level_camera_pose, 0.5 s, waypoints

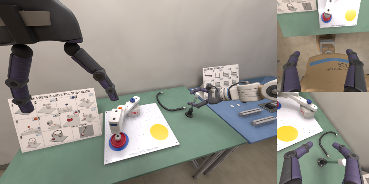R 307 378 471, -55 59 59, 41 -42 81, 55, tips 0 -36 146, 0 35 147. L -122 124 148, 0 100 0, 98 0 22, 126, tips 0 75 146, 0 -74 147. Base. Camera 604, 0 58 81, 100 0 0
R577595368445559559541458581055t500500500i500500500 L469531287500600500598500522126t500500500i500500500 B500500500

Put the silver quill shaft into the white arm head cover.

R602589376451551570581497559055t500499500
